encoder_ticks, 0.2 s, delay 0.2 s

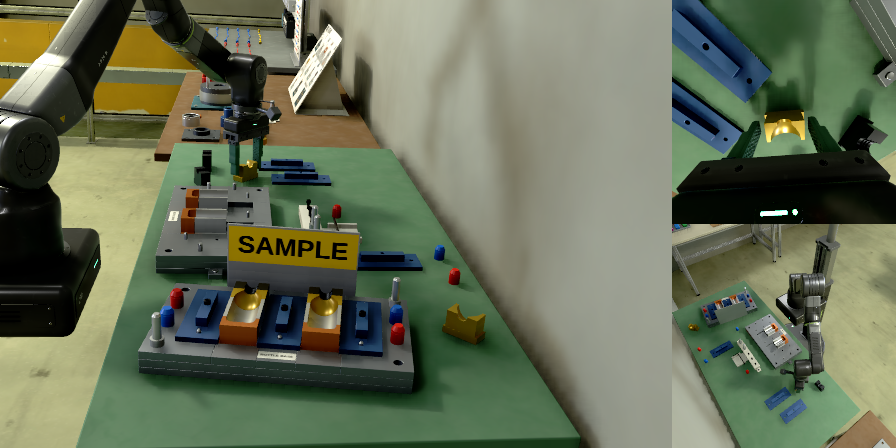R joints -59 58 63 0 60 100, 440 499 891, 0 0 -100, -66 -75 0, 68. Torso joints 487. Base. Camera 423 -1146 1412, 13 92 -37, 99 -12 6
1380,2704,2761,2047,2727,3186,68,487,0,0,2048

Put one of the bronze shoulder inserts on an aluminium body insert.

1380,2705,2759,2047,2730,3186,32,487,0,0,2048
